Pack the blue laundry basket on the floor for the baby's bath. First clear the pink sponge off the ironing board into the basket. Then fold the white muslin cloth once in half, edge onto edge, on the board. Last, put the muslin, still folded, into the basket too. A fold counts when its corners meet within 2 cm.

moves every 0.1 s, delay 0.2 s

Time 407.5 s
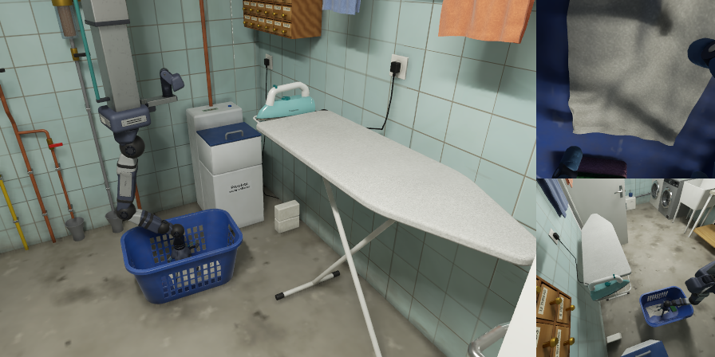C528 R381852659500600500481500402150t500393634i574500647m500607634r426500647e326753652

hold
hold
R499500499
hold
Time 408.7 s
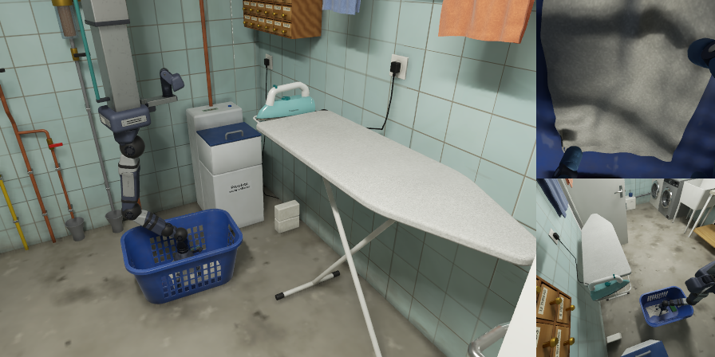C528 R385857658500600500475500403150t500393634i574500647m500607634r426500647e332754653

R500508500
hold
hold
hold
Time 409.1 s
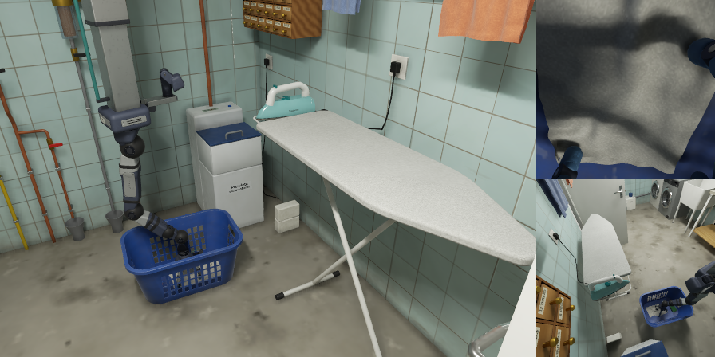C528 R385861658500600500475500403150t500393634i574500647m500607634r426500647e334755653

R500501500
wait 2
Ri504500501r500500502
hold
Ri504500500r499500501
Ri503500499r497500500
Rr496500500
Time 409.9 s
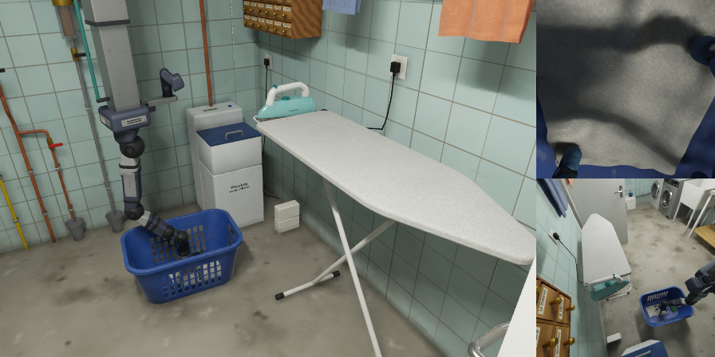C528 R385861658500600500475500403150t500393634i577500647m500607634r424500648e335755653

Ri502500500
Rr496500500
Rr495500499
Rr495500499
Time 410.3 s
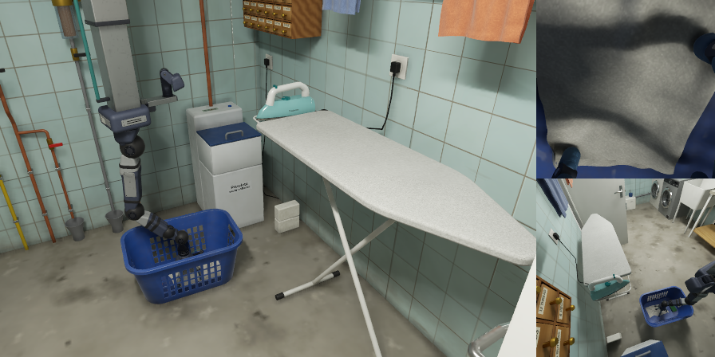C528 R386861658499600500475500403150t500393634i579500647m500607634r421500648e335755653

Rr494500499
hold
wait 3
R499493500
R498486500
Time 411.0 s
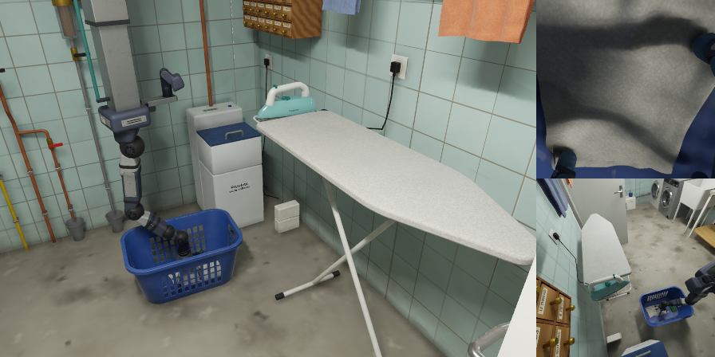C528 R385861658500600500475500403150t500393634i579500647m500607634r415500647e335755653

R497482501
R494482503500498500500
R488481507500493500500
R481479510500489500500
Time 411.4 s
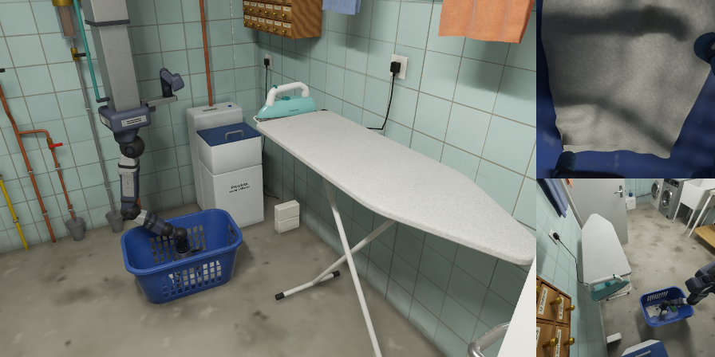C528 R384854658500600500476500403150t500393634i579500647m500607634r414500647e329754653

R477478511500487500500
R478479510500488500500
R487487507500493500500
R496495503500497500500
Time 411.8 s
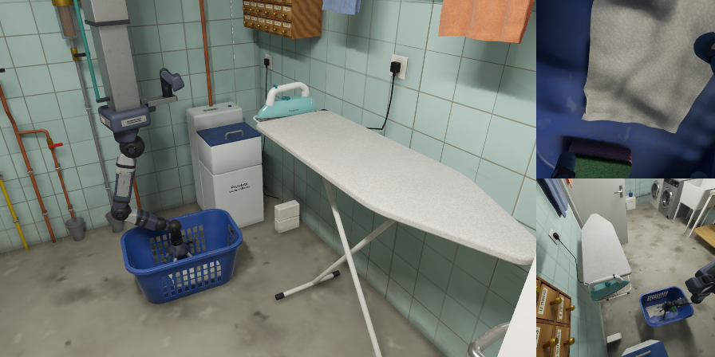C528 R375845663500600500493500400150t500393634i579500647m500607634r414500647e319750646

hold
hold
Rt500499500i496500500m500502499r498500498
Rt500514509i484500503r510500502
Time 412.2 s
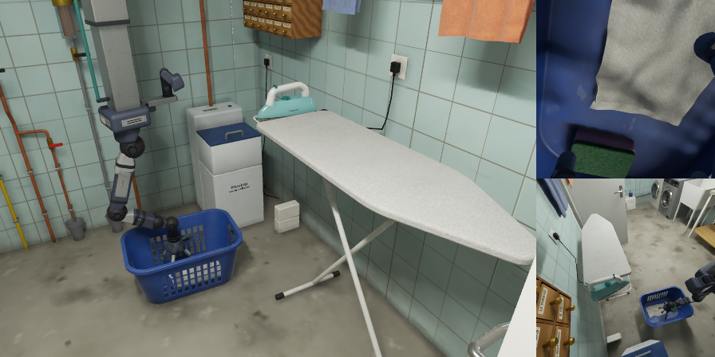C528 R374843663500600500496500400150t500393634i579500647m500607634r414500647e318750644

Rt500513509i484500503m500502499r516500505
Rt500520512i484500502r516500504
Rt500524511i484500501r516500503
Rt500524510i484500501r516500503
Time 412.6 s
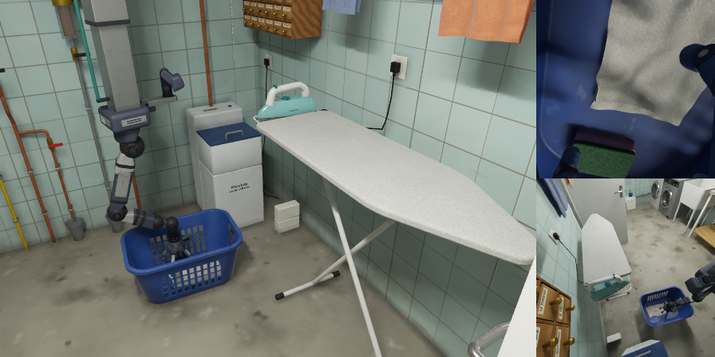C528 R374843663500600500495500400150t500407643i564500650m500609633r427500650e318750644

Rt500525508i484500500r516500502
Rt500523505i484500499r516500501
Rt500516502i484500498r516500500
Rt500509500i486500497r514500499
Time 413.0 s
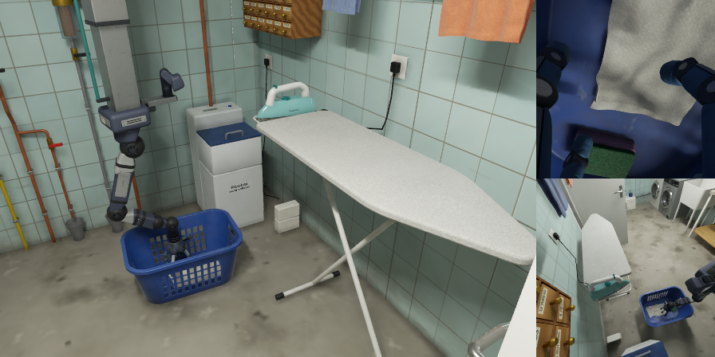C528 R374843663500600500495500400150t500434654i547500650m500610633r444500653e318750644

Rt500506499i490500497r511500498
Rt500507499r508500498
R499501500t500509498r506500498
R497504501500496500500t500510498r506500498
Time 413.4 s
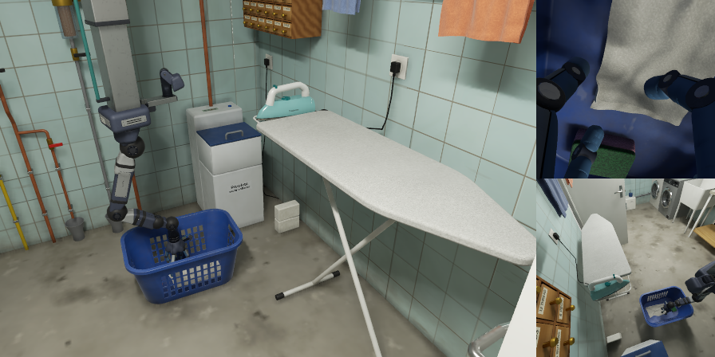C528 R374843663500600500495500400144t500449655i531500647m500610633r460500652e318750644

R494507502501492501500t500511497r505500498
R493509503501491501500t500511496r505500498
R493509504501491500500t500510496r504500498
R493508504501490500500t500509495r503500498
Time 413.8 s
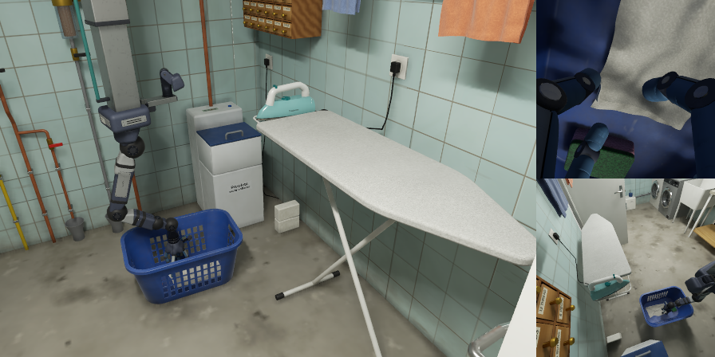C528 R372846664499600501504501400129t500464651i530500647m500609633r467500649e318750644

R493508503501490500500t500505497
R493509503501491500500r501500499
R493509503501491500500
R493509503501490501500
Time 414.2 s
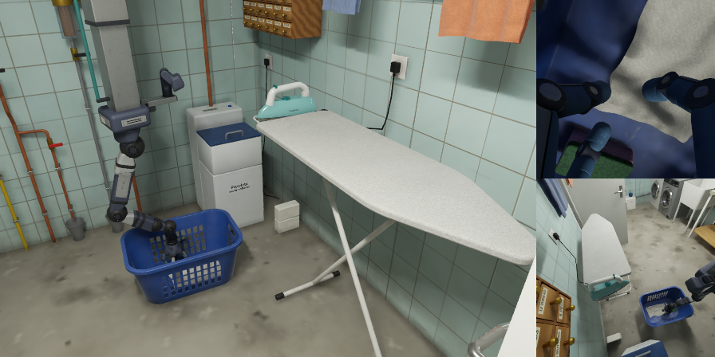C528 R370849665499600502517502401121t500472647i530500647m500609633r470500647e318750643

R493508503501490500500
R493508504501491500500
R493508503501491500500
R496505502
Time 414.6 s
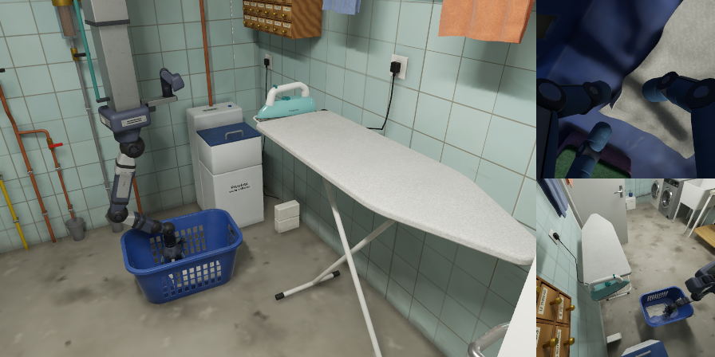C528 R367853667499600503531503405121t500472647i530500647m500609633r471500647e319750642

hold
hold
hold
R499504499
R499509499
